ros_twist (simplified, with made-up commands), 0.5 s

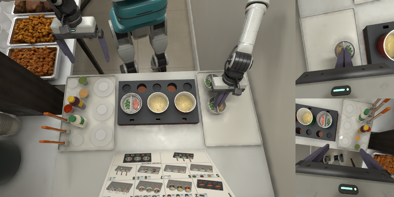R 365 -291 238, 20 -5 -98, -27 -96 0, 128. L 660 201 41, 32 -10 -94, -28 -96 0, 2. Camera 762 -165 807, -29 7 -96, 30 95 -2

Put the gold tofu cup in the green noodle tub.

right_twist: {linear: {x: 0.000, y: 0.000, z: 0.000}, angular: {x: 0.00, y: 0.00, z: 0.00}}
right_gripper: {position: 0.128}
left_twist: {linear: {x: -0.024, y: -0.078, z: 0.168}, angular: {x: 0.00, y: 0.00, z: 0.00}}
left_gripper: {position: 0.000}
